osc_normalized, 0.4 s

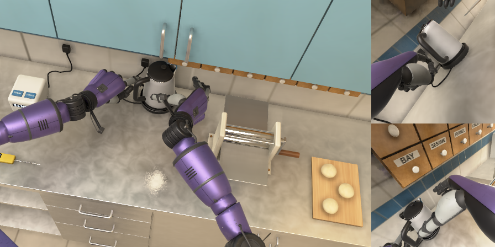R 1035 -418 1145, 67 50 -55, 60 -80 -1, 168, tips 26 -19 216, 37 181 219, 7 183 219, -22 184 213, -49 178 181. L 1112 -156 928, 50 -11 -86, -71 52 -48, 0, tips 57 -137 165, 50 -192 212, 9 -71 112, -17 -66 103, -38 -65 96. Camera -3 -451 2565, 53 -2 -85, 14 -98 11

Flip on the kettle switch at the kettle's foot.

[-0.001, -0.001, 0.000, 0.000, 0.000, 0.000, -1.00, 0.000, 0.000, 0.000, 0.000, 0.000, 0.000, 0.000, 0.000, 0.000, 0.000, 0.000, 0.000, 0.000, 0.000, 0.000, 0.002, -0.001, -0.009, 0.004, 0.009, -0.001, 1.00, 0.000, 0.000, 0.000, 0.000, 0.000, 0.000, 0.000, 0.000, 0.000, 0.000, 0.000, 0.000, 0.000, 0.000, 0.000]
